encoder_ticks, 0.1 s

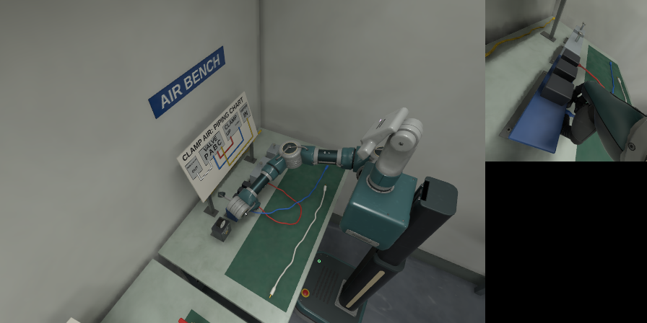R joints 80 -8 -102 69 -109 112 -8, 511 96 34, 13 0 -99, -4 -100 0, 6, tips 16 31 106, 19 60 107, 7 45 63, -10 43 56, -22 42 51. Torso joints 684. Base. Camera 124 609 1081, 41 -54 -74, -84 -54 -7
2957,1959,891,2829,812,3326,1956,6,16,31,106,19,60,107,7,45,63,-10,43,56,-22,42,51,684,0,0,2048

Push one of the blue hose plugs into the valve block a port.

2975,2023,907,2948,834,3355,2007,13,16,26,106,17,69,107,7,44,68,-10,41,59,-22,41,54,684,0,0,2048
